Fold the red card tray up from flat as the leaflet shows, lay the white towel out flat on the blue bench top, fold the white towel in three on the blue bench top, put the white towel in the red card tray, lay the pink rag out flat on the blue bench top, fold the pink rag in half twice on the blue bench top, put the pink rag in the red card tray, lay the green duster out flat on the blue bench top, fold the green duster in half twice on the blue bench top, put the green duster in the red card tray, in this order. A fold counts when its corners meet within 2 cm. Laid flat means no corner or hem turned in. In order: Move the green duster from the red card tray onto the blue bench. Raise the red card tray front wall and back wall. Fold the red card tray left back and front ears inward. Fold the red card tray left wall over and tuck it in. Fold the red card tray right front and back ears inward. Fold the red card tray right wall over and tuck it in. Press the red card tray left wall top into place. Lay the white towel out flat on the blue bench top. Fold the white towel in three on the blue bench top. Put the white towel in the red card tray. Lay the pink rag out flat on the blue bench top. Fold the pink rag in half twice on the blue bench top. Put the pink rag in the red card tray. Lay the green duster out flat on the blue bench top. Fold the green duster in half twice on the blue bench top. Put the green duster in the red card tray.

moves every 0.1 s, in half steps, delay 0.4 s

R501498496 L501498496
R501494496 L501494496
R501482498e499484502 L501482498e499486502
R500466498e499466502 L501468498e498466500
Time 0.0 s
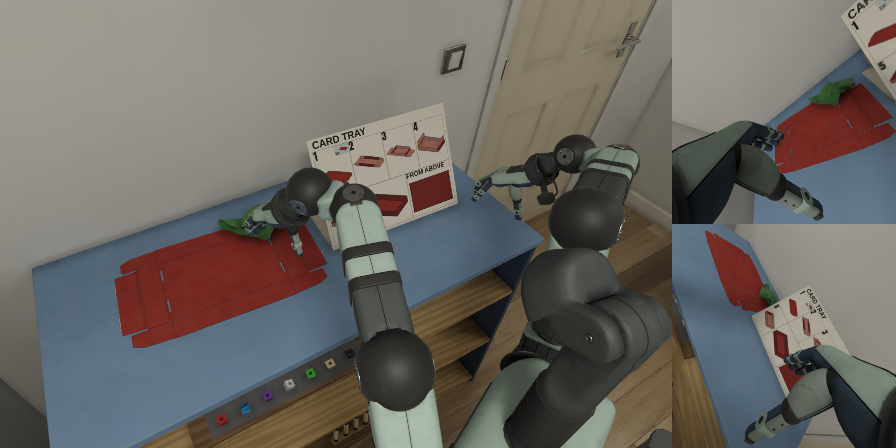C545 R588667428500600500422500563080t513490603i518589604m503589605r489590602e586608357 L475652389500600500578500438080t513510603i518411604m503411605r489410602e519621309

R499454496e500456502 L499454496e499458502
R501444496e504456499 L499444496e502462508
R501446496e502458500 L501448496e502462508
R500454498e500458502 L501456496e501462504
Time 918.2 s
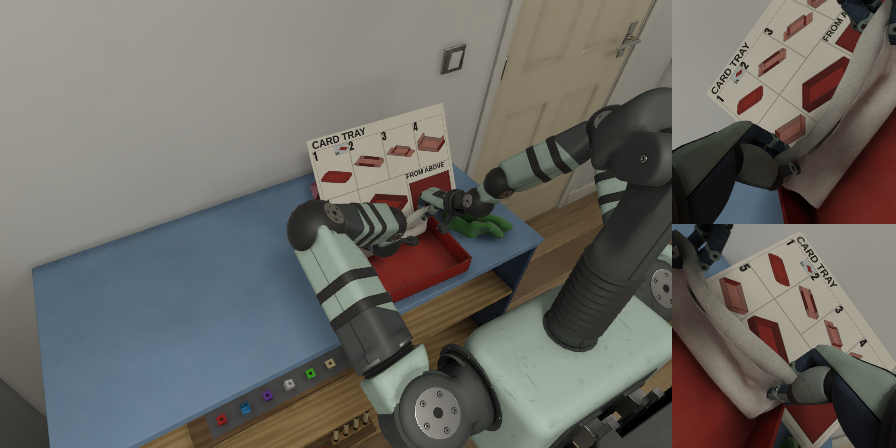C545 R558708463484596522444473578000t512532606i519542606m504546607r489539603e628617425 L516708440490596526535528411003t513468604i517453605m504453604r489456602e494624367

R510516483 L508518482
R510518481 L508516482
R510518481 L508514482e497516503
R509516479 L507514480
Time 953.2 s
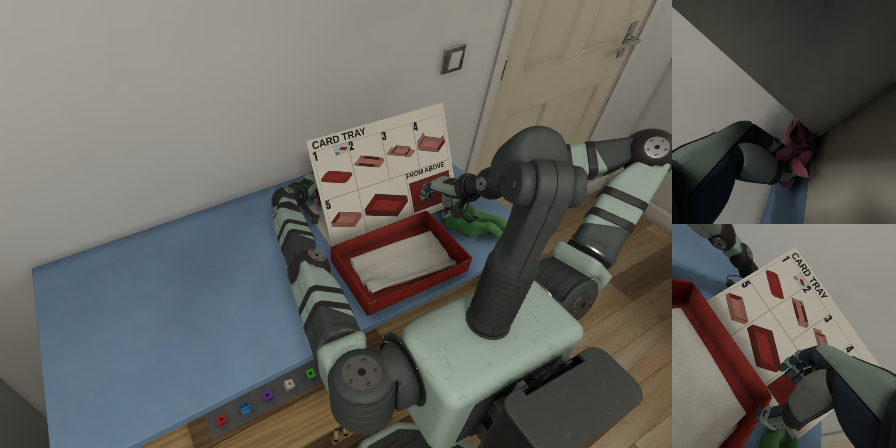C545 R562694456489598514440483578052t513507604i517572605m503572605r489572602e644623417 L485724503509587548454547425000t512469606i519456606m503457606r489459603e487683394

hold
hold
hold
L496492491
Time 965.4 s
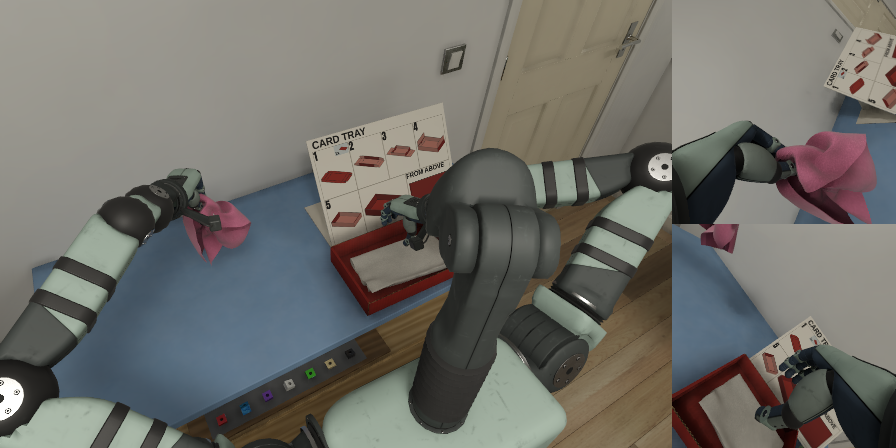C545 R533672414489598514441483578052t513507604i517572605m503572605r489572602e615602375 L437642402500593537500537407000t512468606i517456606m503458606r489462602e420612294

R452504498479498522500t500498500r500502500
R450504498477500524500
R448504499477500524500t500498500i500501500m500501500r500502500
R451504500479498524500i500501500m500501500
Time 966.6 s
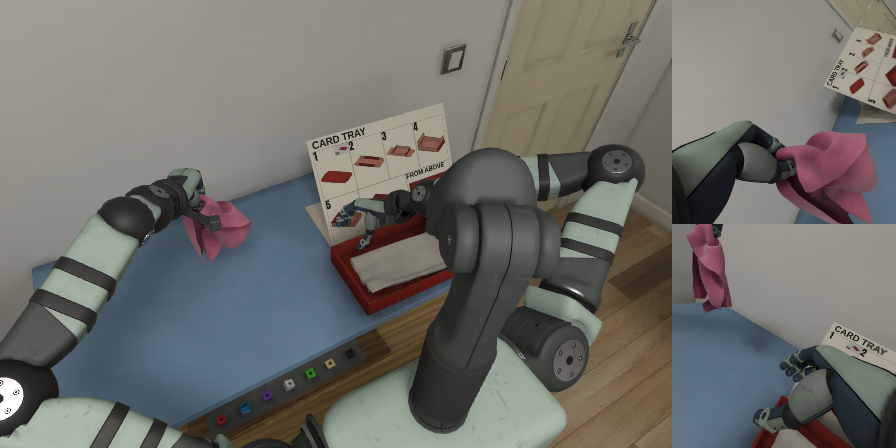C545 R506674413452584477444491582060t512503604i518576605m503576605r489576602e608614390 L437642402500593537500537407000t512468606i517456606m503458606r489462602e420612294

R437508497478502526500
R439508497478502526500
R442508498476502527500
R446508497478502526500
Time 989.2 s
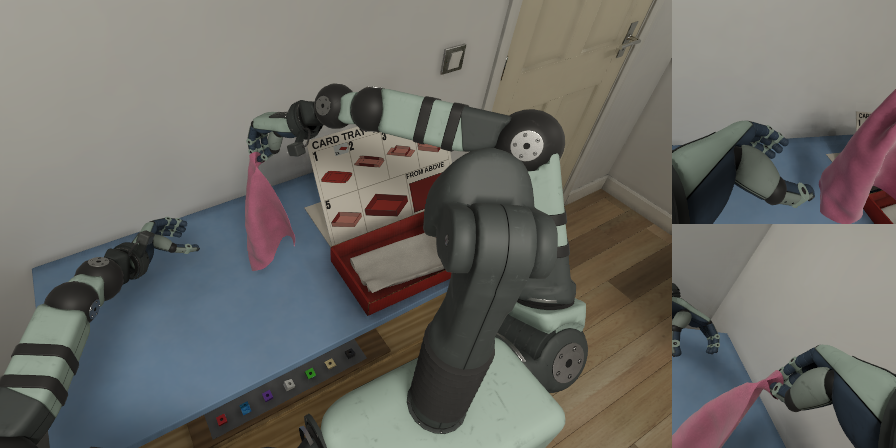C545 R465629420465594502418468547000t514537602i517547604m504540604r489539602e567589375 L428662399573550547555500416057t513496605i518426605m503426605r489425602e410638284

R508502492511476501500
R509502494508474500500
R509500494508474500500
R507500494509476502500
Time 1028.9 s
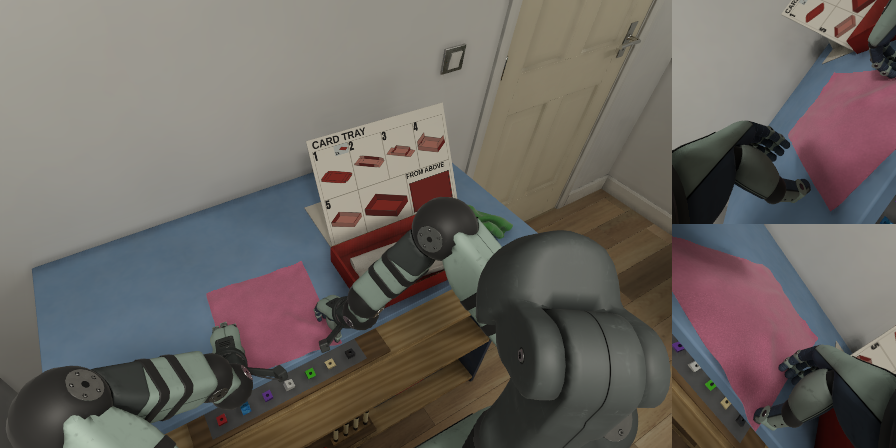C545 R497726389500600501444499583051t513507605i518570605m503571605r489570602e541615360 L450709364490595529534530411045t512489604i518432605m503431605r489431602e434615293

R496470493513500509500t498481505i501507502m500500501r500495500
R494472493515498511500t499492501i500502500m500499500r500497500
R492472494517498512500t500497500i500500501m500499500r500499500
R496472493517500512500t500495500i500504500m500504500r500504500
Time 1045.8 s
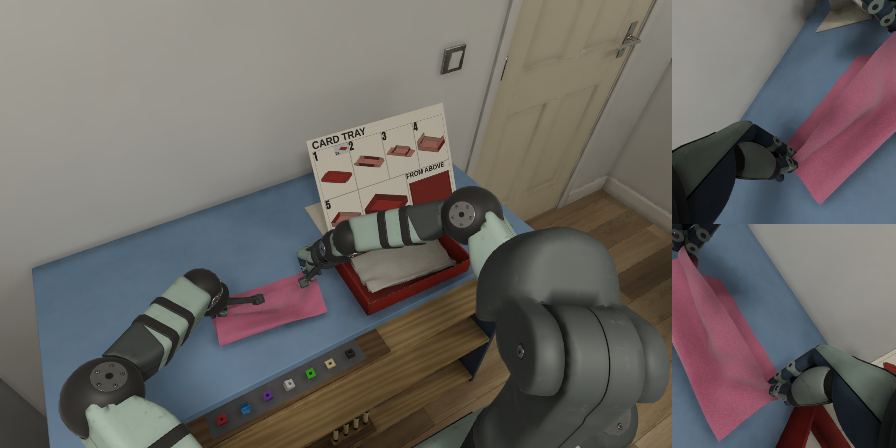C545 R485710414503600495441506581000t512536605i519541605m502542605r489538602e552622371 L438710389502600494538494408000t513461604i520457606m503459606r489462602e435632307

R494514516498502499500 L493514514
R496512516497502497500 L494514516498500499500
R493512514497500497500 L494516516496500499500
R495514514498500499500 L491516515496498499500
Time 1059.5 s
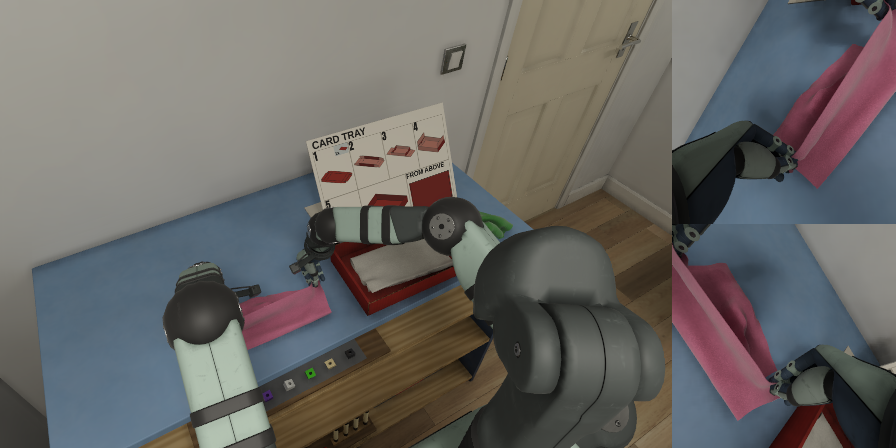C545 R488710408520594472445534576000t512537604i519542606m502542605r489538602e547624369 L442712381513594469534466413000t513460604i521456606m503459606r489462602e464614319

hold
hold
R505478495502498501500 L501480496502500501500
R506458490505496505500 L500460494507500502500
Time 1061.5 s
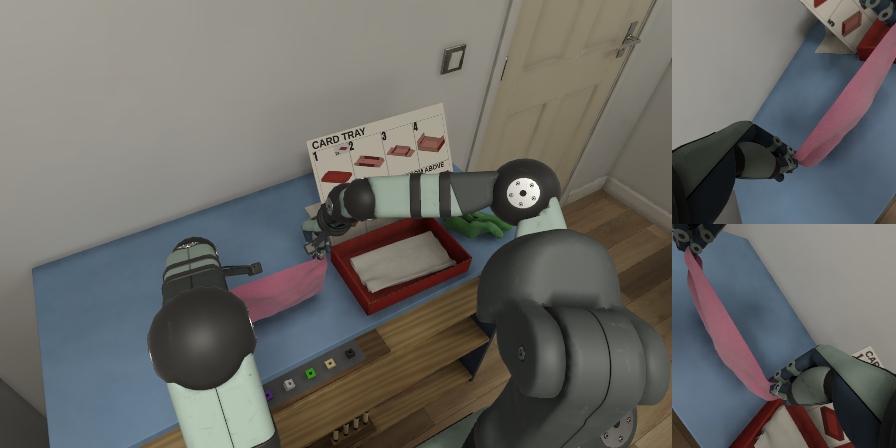C545 R493674399508599490439513578000t512537604i519542606m502542605r489538602e566599361 L446674373505599488537487408000t513461604i521456606m503460606r489462602e474588297

R520480464 L517476463
R519488462498500500500 L519488460498500500500
R521494460498500499500 L520496458498500499500
R523500459497500497500 L522502457498500499500
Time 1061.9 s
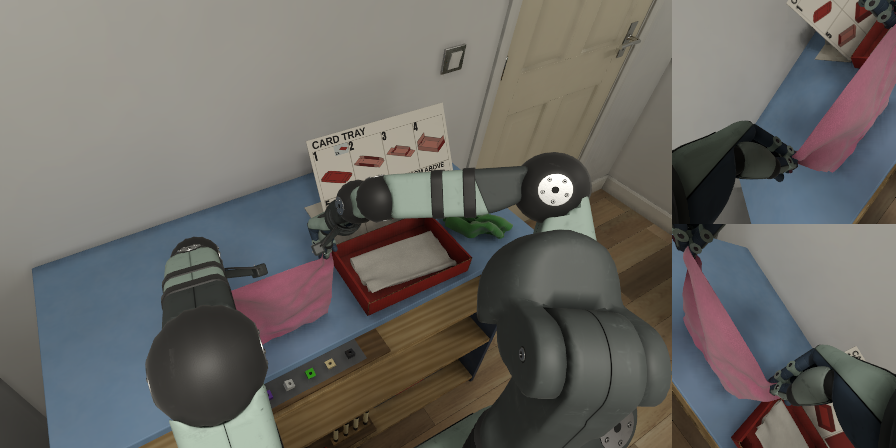C545 R496666392507599492439511578000t512537604i519542606m502542605r489538602e572593357 L450667366504599490537489408000t513461604i521457606m503460606r489462602e479582288

R525502459 L523506459498500499500e502490475
R525504461498500499500e519496501 L523506459498500499500e450496457
R524510463497500497500 L521510460496500499500e435500456
R518518465497500497500 L517514461496500499500e451504471
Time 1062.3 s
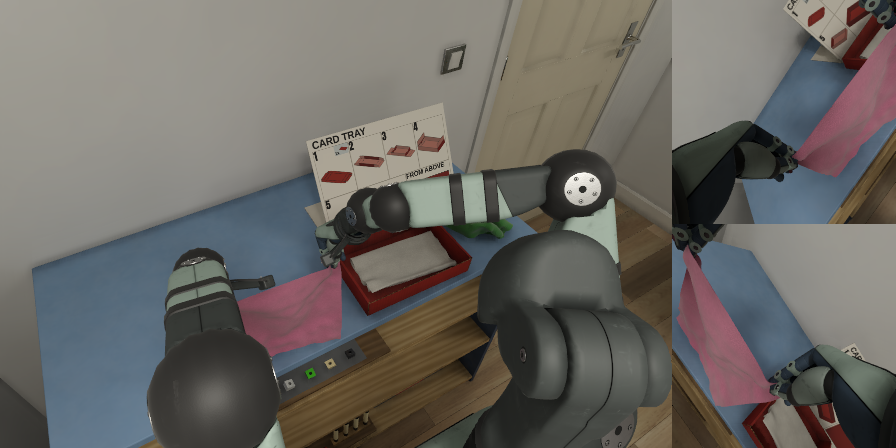C545 R501665384507599490439512578000t512537604i519542606m502542605r489538602e576590354 L454666358505599488537487408000t513461604i521457606m503460606r489462602e482579281

R517522469497500497500 L515520467496500499500
R516524473495500497500 L515522476496500499500
R514526480 L514524482
R511528487 L509526487
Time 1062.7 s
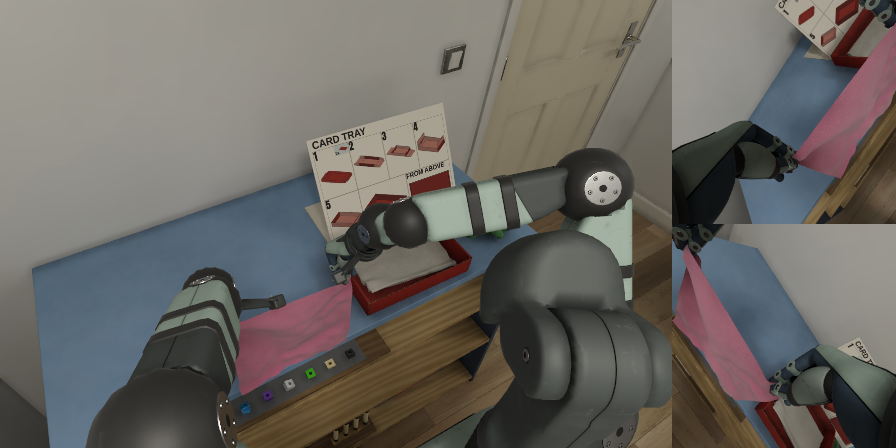C545 R505668376509599489439515578000t512537604i519542606m502542605r489538602e580590354 L458668350506599486537485408000t513461604i521457606m503460606r489462602e473579273

R506528492 L504528491
R502526493 L500526494
R503516495 L499516494
hold
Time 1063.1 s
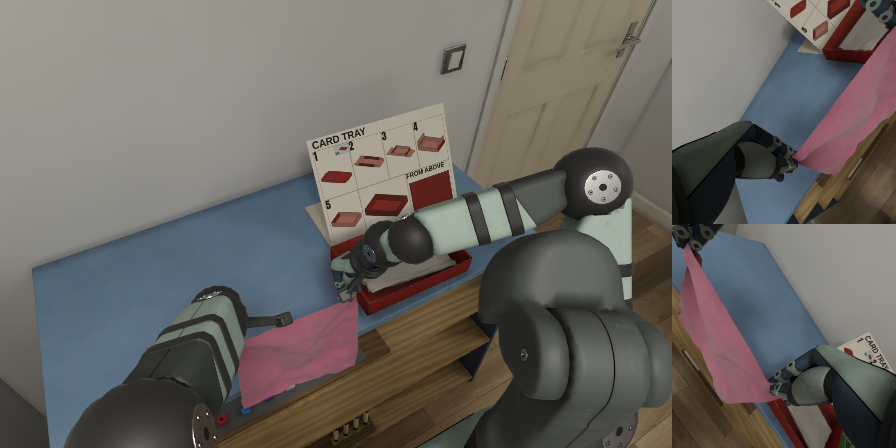C545 R508673371510599486440517578000t512537604i519542606m502542605r489538602e579590355 L461673346507598484537482409000t513461604i521456606m503460606r489462602e472579273

L501500498
hold
hold
hold
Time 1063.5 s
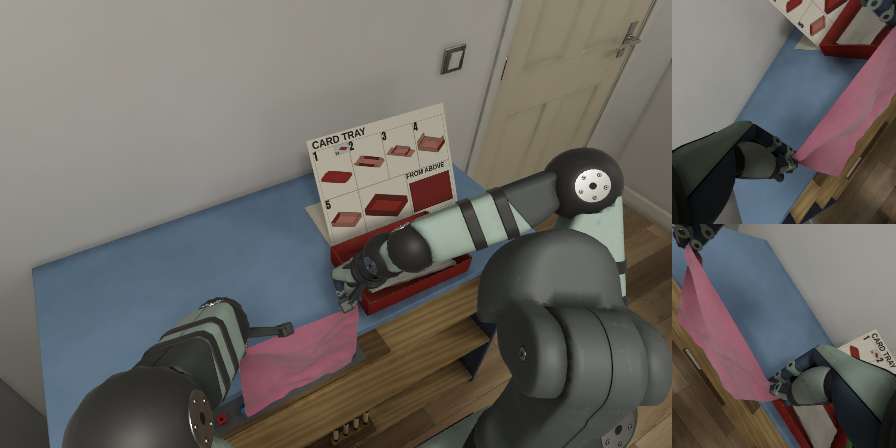C545 R508677371510598486440517578000t512537604i519542606m502542605r489538602e578591356 L461677345507598484537482409000t513461604i521456606m503460606r489462602e471579275

hold
hold
hold
hold
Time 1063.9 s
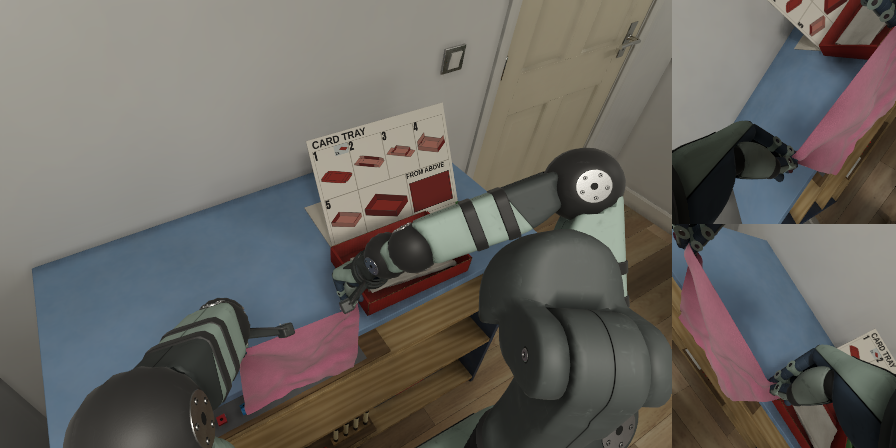C545 R508677371510599486440517578000t512537604i519542606m502542605r489538602e578591356 L461677345507598484537482409000t513461604i521456606m503460606r489462602e471579275

hold
hold
hold
hold
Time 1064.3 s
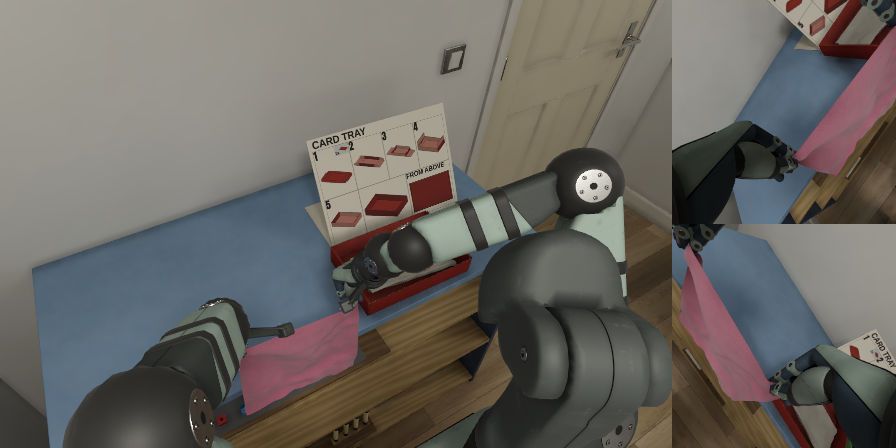C545 R508677371510599486440517578000t512537604i519542606m502542605r489538602e578591356 L461677345507598484537482409000t513461604i521456606m503460606r489462602e471579275

hold
hold
hold
hold
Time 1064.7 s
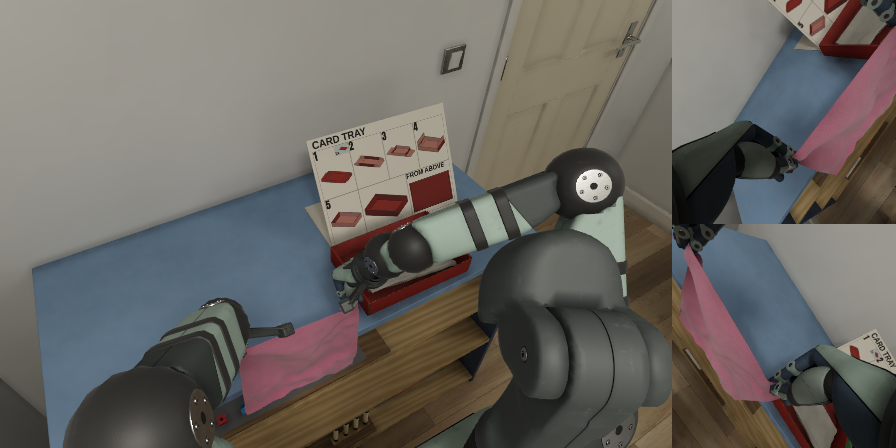C545 R508677371510599486440517578000t512537604i519542606m502542605r489538602e578591356 L461677345507598484537482409000t513461604i521456606m503460606r489462602e471579275

hold
hold
hold
hold
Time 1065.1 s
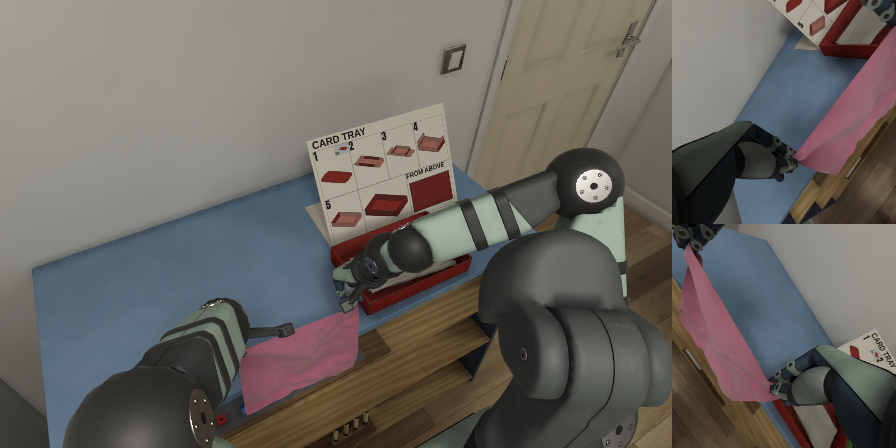C545 R508677371510599486440517578000t512537604i519542606m502542605r489538602e578591356 L461677345507598484537482409000t513461604i521456606m503460606r489462602e471579275

hold
R494502516500498498500 L491502513500500500500
R485506533 L483508529498500500500
R481508538498498499500 L479512538498500499500
R483508537498498499500 L479512538498500499500
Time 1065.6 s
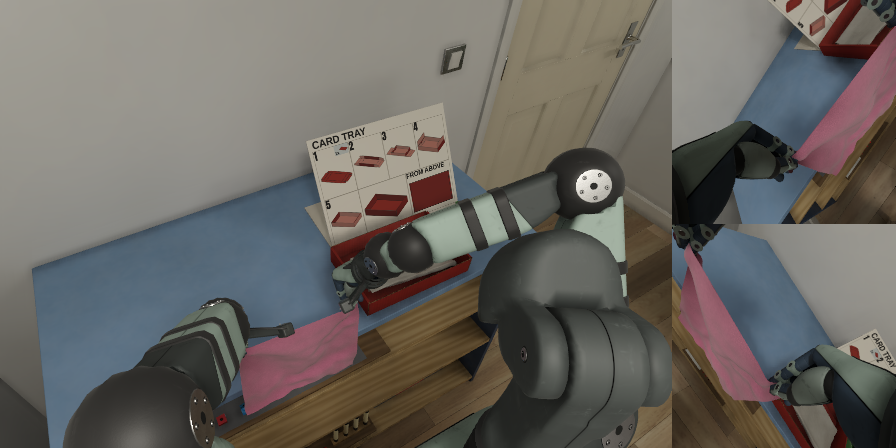C545 R508677371510599486440517578000t512537604i519542606m502542605r489538602e578591356 L461677345507598484537482409000t513461604i521456606m503460606r489462602e471579275

R485508537500498498500 L480510536498500500500
R486506534500498498500 L482510533498500500500
R485508533 L483512529498500500500
R484512533498500499500 L480514528498500500500
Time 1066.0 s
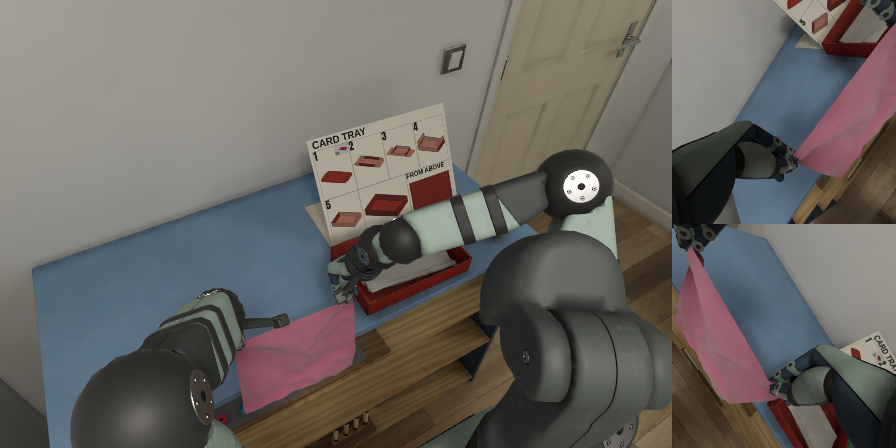C545 R505678377512598485439519577000t512537604i519542606m502542605r489538602e575594359 L457679352508598482537481409000t513461604i521456606m503460606r489462602e468582283

R483518531 L481516530
R483520531500500498500 L483518529498500499500
R487518530500500498500 L484518527
R488518528 L484518527
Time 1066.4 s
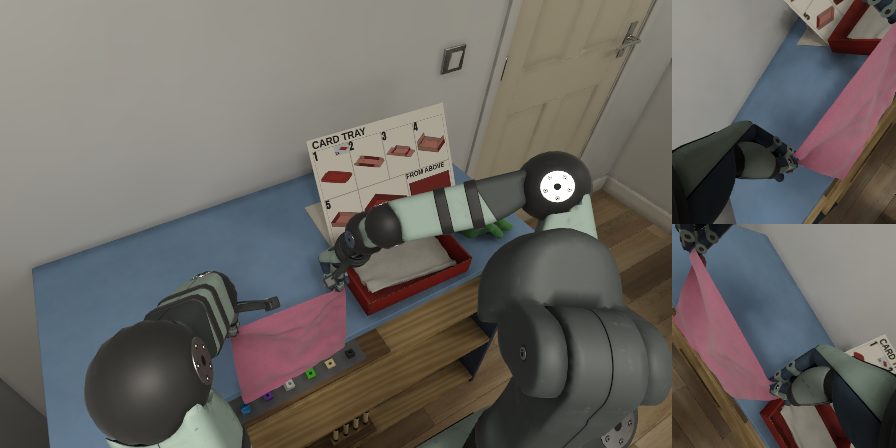C545 R501680385513598484438521576000t512537604i519542606m502542605r489538602e570597361 L454682359508598480536479409000t513461604i521456606m503460606r489462602e466586290

R488518528500500498500 L486518528498500500500
R488518528 L485518531
R486520528500500502500 L483518529
R487522530503500503500 L484520527504502501500
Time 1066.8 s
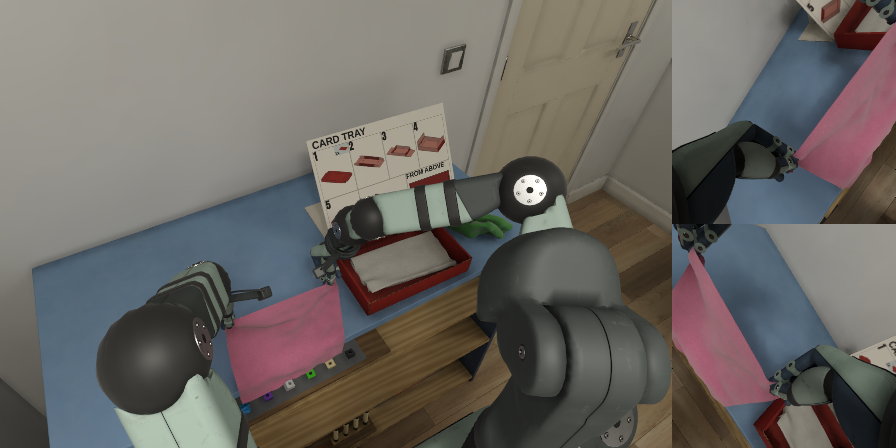C545 R497685391514597482439523576000t512537604i519542606m502542605r489538602e565601363 L450686366509597479536477410000t513461604i521456606m503460606r489462602e464591297

R487520530505498503500 L486520526507500502500
R485518529505498503500 L487520524505500503500
R486518526505500503500 L488520526505500503500
R486518526505500503500 L486520528505500503500
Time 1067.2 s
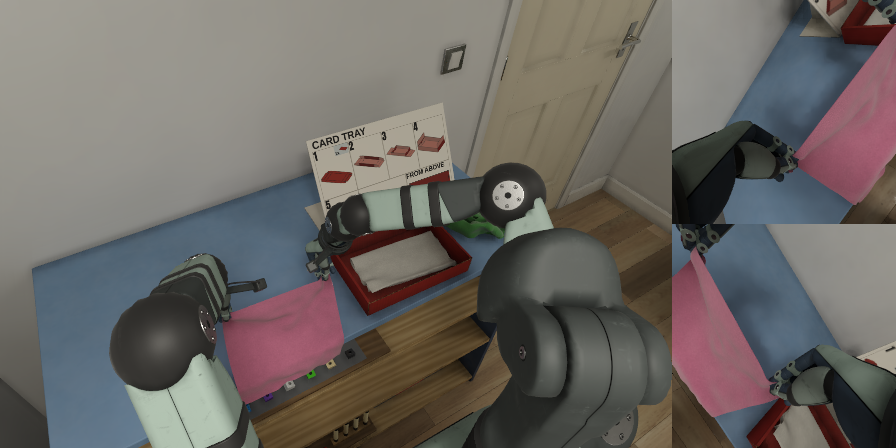C545 R494689397514597482439523576000t512537604i519542606m502542605r489538602e561606366 L446690372509597478536476410000t513461604i521456606m503460606r489462602e462596303

R488518526505500503500 L486518526505500503500
R490518525505500505500 L487516524507500502500
R493512522506500507500e497526513 L490514519509500504500
R494508518508500506500 L494510516512500505500
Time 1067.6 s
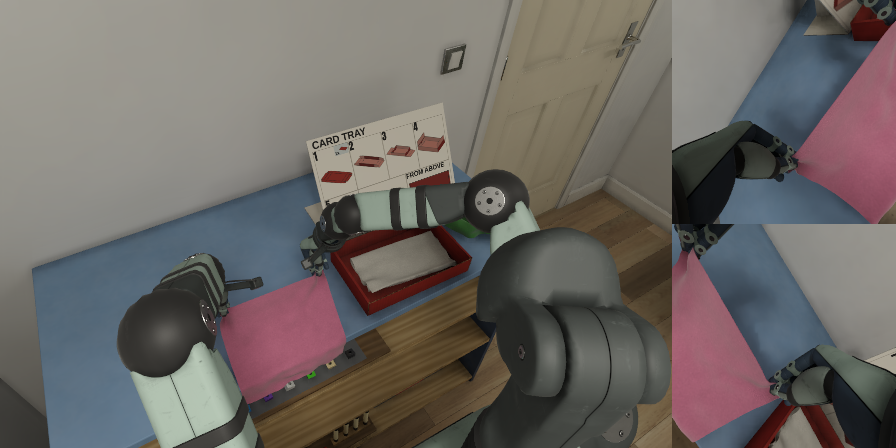C545 R490693404513598485438520576000t512537604i519542606m502542605r489538602e557610367 L443695379508598481537480409000t513461604i521456606m503460606r489462602e461601308

R494506516510500508500 L495506512512500505500
R493506514510500508500 L494506510512500505500
R496506509510500508500 L494506508512500505500
R500504506511500510500 L496506507512500505500
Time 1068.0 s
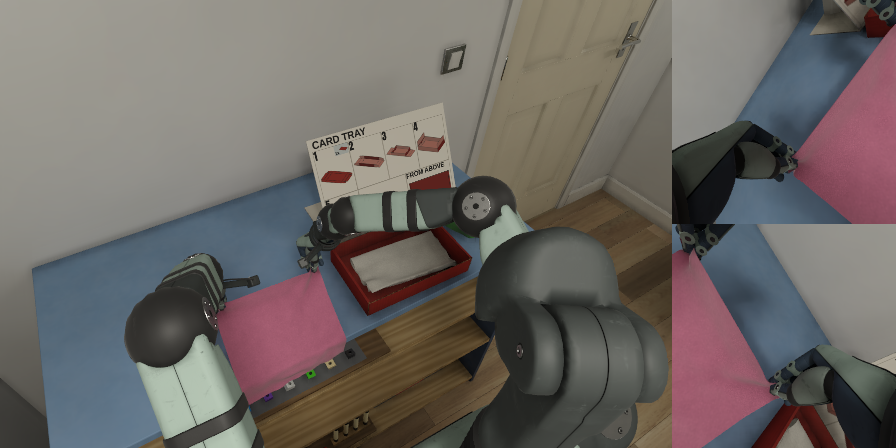C545 R487697409509599488438515577000t512537604i519542606m502542605r489538602e556614369 L440699384506599486537485408000t513461604i520456606m503460606r489462602e460605310

R504504499513500511500 L500504500516500506500
R508502492516500513500 L506502490520500507500
R510500483516500513500 L510502481518500508500
R512502474515500511500 L513502476516500506500
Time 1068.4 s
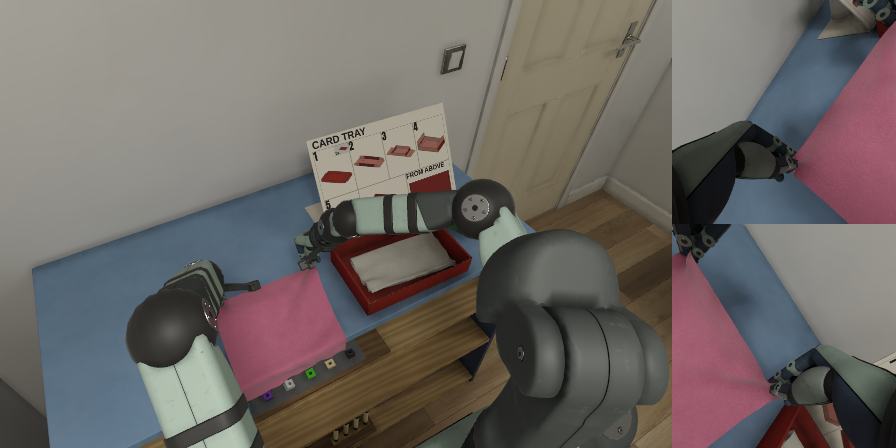C545 R485699413503600496437505577000t512537604i519542606m502542605r489538602e557615370 L439700387502600495537495407000t513461604i520457606m503460606r489462602e459606311

R515504471513500511500 L514502472516500506500
R517506469511500512500 L513506468514500507500
R517508469511500510500 L515508469514500505500e488500493
R517510469510500508500 L515508469514500505500
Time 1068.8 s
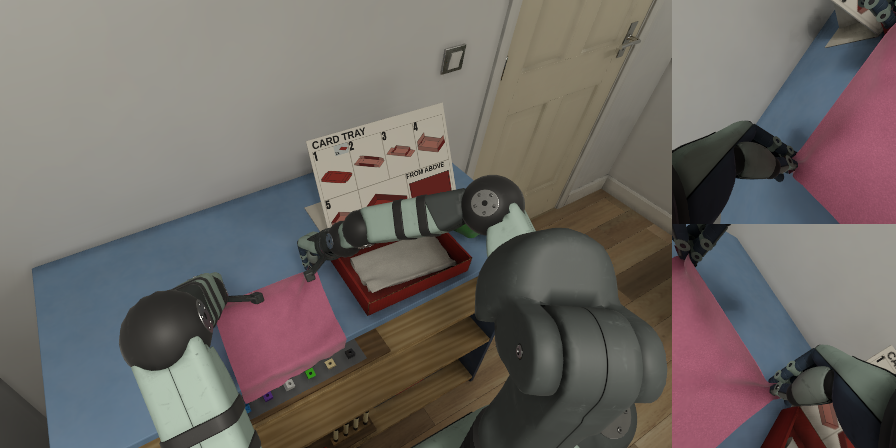C545 R487699411495600507437491577000t512537604i519542605m502542605r489538602e561614371 L440701385497600508537509408000t513461604i520457606m503460606r489462602e458604309

R517512469510500508500 L513512470514500505500
R519514470510500508500 L511514470512500505500
R518518475510500508500 L513518470509500504500
R517520477508500506500e499520511 L514520472509500504500
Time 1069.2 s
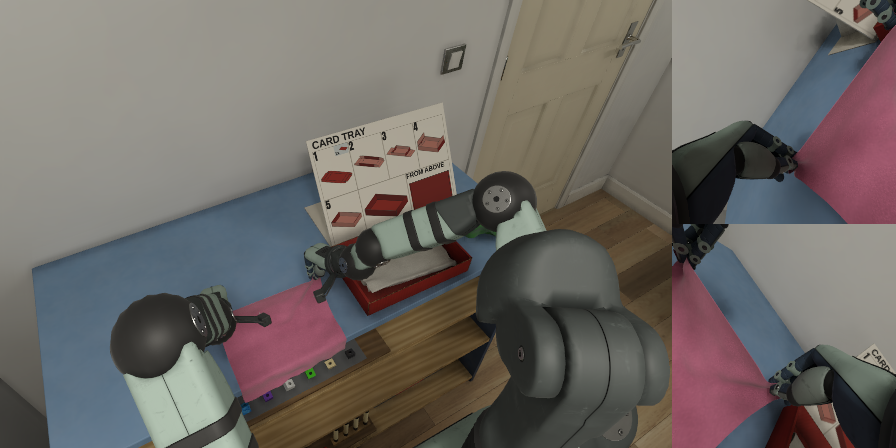C545 R490701405487598516438479576000t512537604i519542605m502542605r489538602e564613372 L443703380493598519537521409000t513461604i520457606m503460605r489462602e456603306

R516522475508500506500 L512520474509500504500
R515520476507500504500 L511518479507500504500
R510512483505500503500 L507512486
hold
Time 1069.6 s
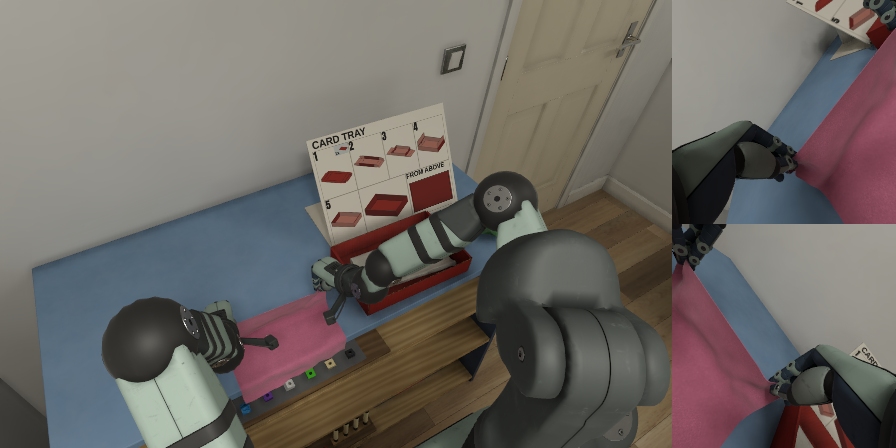C545 R493705399481595523440470574000t512537604i519542606m502541605r489538602e564615373 L445706374489596527536529411000t513461604i520457606m503460605r489462602e455605307

hold
hold
R491484521490500492500 L490482517491500496500
R481466540482502484500 L478466534479500491500
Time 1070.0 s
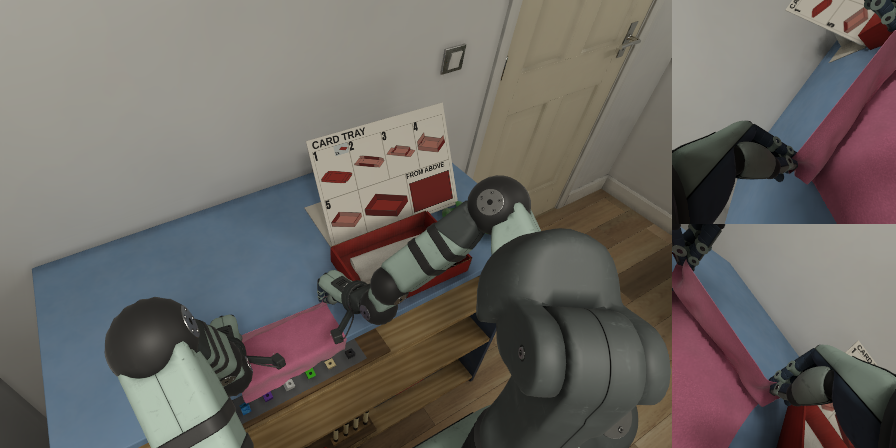C545 R495708395478594527441465573000t512537604i519542606m502541605r489538602e563617373 L447710370487594532535534413000t513461604i520457606m503460605r489462602e454607309

R477460547479502483500 L477460541475500490500
R475466548479502483500 L479464538475500490500
R476472545482502484500 L477472539477500491500
R480478542484500485500 L477478541480500493500
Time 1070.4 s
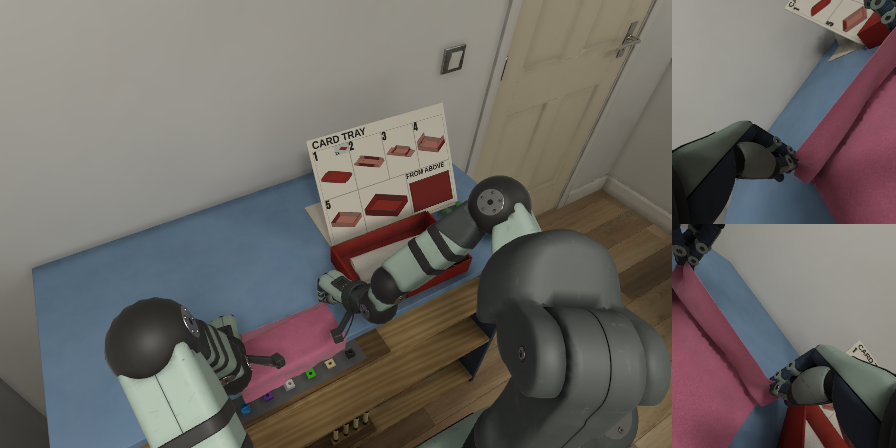C545 R493706398481596522440471575000t512537604i519542606m502541605r489538602e564614372 L446707373489596527536529411000t513461604i520457606m503460605r489462602e455604307

R480482542484500487500 L477482541482500492500
R481484540485500489500 L475484541482500494500
R481488540487500489500 L475488539482500494500
R479490540487500489500 L477490539484500494500
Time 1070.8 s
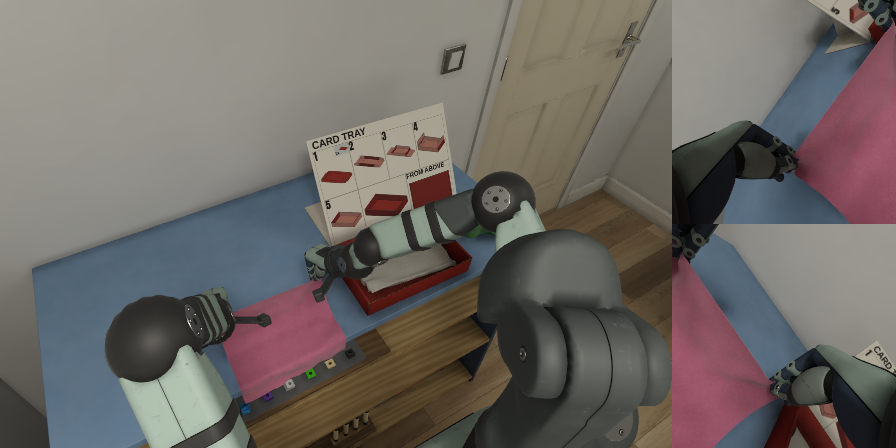C545 R488700408493599508439489578000t512537604i520542606m502542605r489538602e562613371 L441701381497599510537510408000t513461604i520457606m503460606r489462602e457603307

R480494536490500492500 L480494534488500495500
R485498531495498495500 L483500531493500498500
R487502530497498497500 L485504529496500499500
R487504530497500497500 L486504528496500499500
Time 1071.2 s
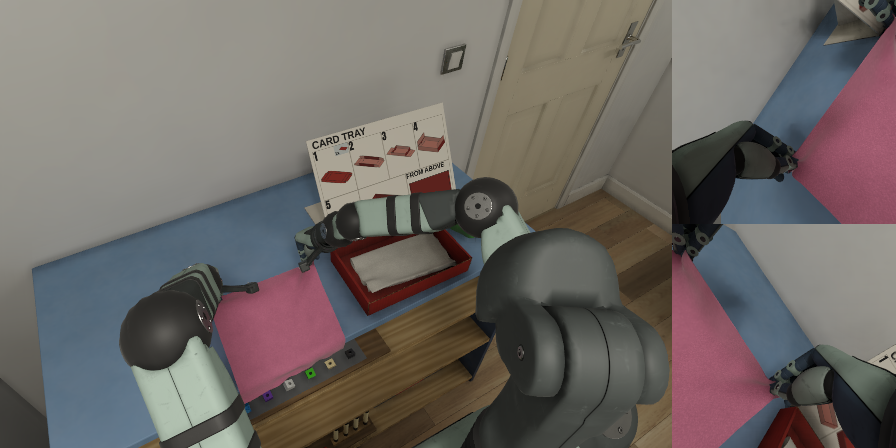C545 R484697416502600497439503579000t512538604i520543606m502542605r489538602e554617370 L437699390502600497537496407000t513461604i521456606m503460606r489462602e458608312

R485506531495500497500 L486504528496500499500
R485506531495500497500 L485506529496500499500
R488504526497500497500 L485504524496500499500
R492502517 L488502517496500499500
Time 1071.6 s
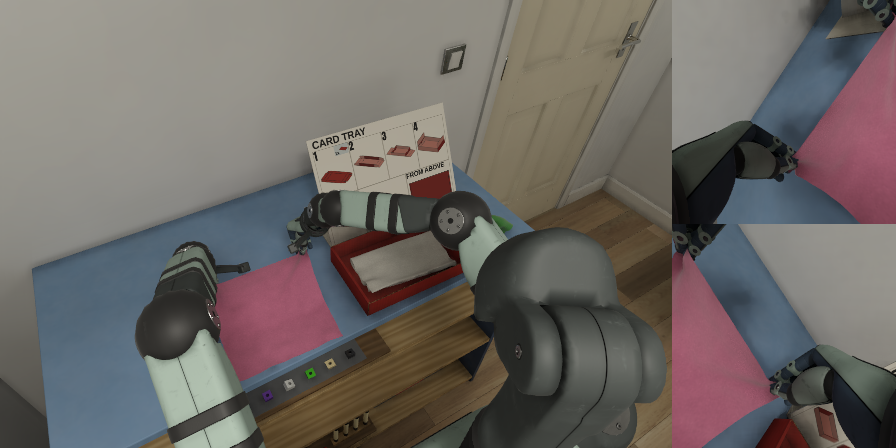C545 R480698424506600493438509578000t512538604i520543606m502542605r489538602e547624369 L433699398504600492537491407000t513460604i520457606m503460606r489462602e458616317

R501500504502500501500 L495500505500500500500
R510498489505500505500 L506498492507500502500
R518494475508500506500e542466520 L515494476512500505500
R526492463510500508500 L521492462512500505500
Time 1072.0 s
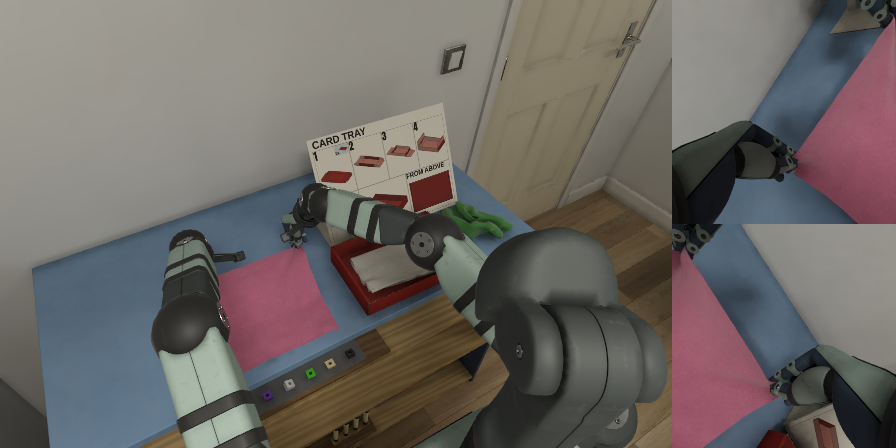C545 R476700430508599490439513578000t512538604i520543606m502542605r489538602e538634367 L430701404505599488537487408000t513460604i520457606m503460606r489462602e458624322

R528490456511500510500 L524492455512498505500
R526492454511500510500 L523492453512498505500
R524492455510500508500 L523494453514500505500
R521494453510500508500 L524496455514500505500
